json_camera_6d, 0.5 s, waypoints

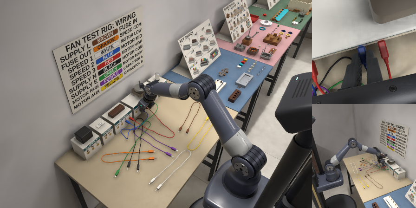R -79 32 1509, -30 51 80, 61 -54 57, 11. Base. Camera 1906, 0 -73 -68
{"arm": {"position": [-0.079, 0.032, 1.509], "rotation": [-0.731, -0.664, 0.155, 0.614, -0.542, 0.574], "gripper": 0.011}, "base": [0.000, 0.000, 0.000]}

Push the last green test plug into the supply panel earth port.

{"arm": {"position": [-0.079, 0.032, 1.506], "rotation": [-0.732, -0.664, 0.156, 0.614, -0.542, 0.574], "gripper": 0.026}, "base": [0.000, 0.000, 0.000]}
